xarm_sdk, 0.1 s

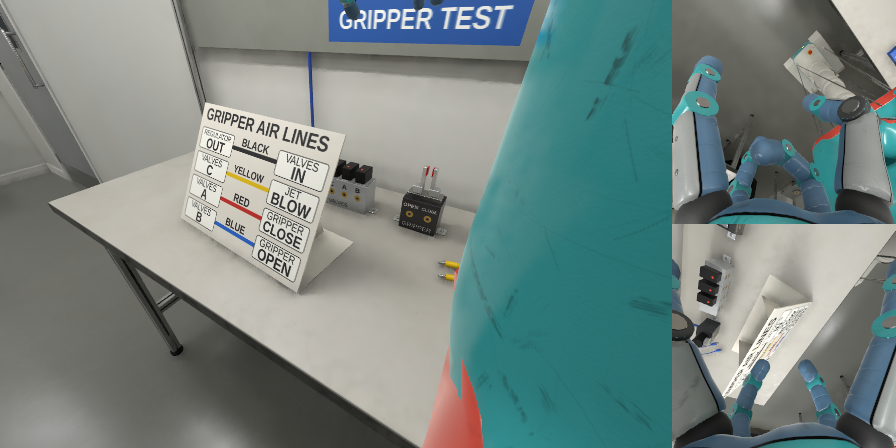R 326 -471 432, 5 1 -100, 31 95 3, 111, tips 0 -95 108, 95 0 109, 0 30 123, -30 0 123. L 415 47 606, 0 0 -100, 0 -100 0, 50, tips 0 32 123, 73 0 123, 0 -32 123, 17 0 79. Base. Head -57 35. Camera 124 -74 411, 44 -69 -58, -84 -54 0
right.set_servo_cartesian([326.1, -470.9, 432.4, 178.4, 2.5, 162.1])
right.set_gripper_position(751)
right.move_thumb(0.0, -95.1, 108.4)
right.move_index(95.0, 0.0, 109.1)
right.move_middle(0.0, 29.8, 122.8)
right.move_ring(-29.6, 0.0, 123.3)
left.set_servo_cartesian([414.8, 46.8, 605.8, 180.0, 0.1, -0.1])
left.set_gripper_position(336)
left.move_thumb(0.0, 31.6, 123.1)
left.move_index(72.8, 0.0, 123.1)
left.move_middle(0.0, -31.6, 123.3)
left.move_ring(17.1, 0.0, 79.4)
base.move(0.0, 0.0, 0.0)
head.move(-57.2, 35.4)

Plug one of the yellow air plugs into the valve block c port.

right.set_servo_cartesian([309.6, -491.8, 409.7, 178.0, 2.8, 159.6])
right.set_gripper_position(756)
right.move_thumb(0.0, -95.1, 108.3)
right.move_index(95.0, 0.0, 109.7)
right.move_middle(0.0, 29.9, 122.7)
right.move_ring(-30.2, 0.0, 123.6)
left.set_gripper_position(333)
left.move_thumb(0.0, 31.8, 123.0)
left.move_middle(0.0, -31.3, 123.3)
left.move_ring(17.0, 0.0, 79.4)
